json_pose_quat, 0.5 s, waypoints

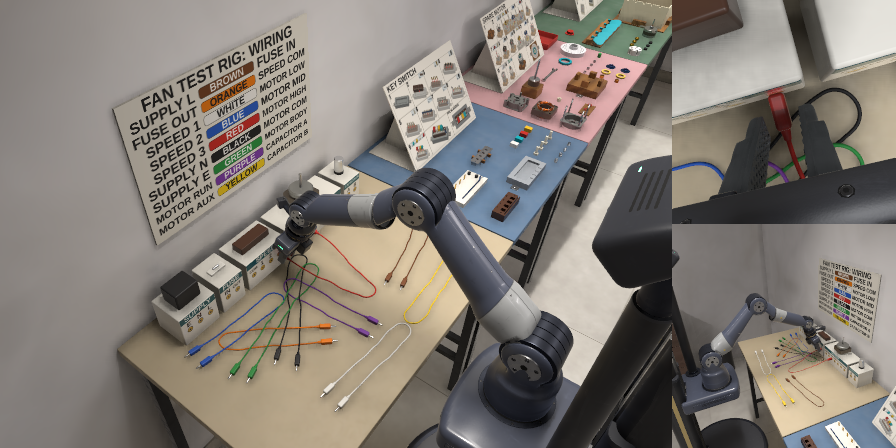R 712 9 856, 37 0 -93, 0 -100 0, 26. Base. Camera -7 726 1906, 45 -58 -68, -79 -61 0
{"arm": {"position": [0.712, 0.009, 0.856], "rotation": [0.002, -0.982, 0.002, -0.190], "gripper": 0.026}, "base": [0.000, 0.000, 0.000]}

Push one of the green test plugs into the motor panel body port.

{"arm": {"position": [0.689, 0.055, 0.896], "rotation": [0.022, -0.976, -0.115, -0.181]}}
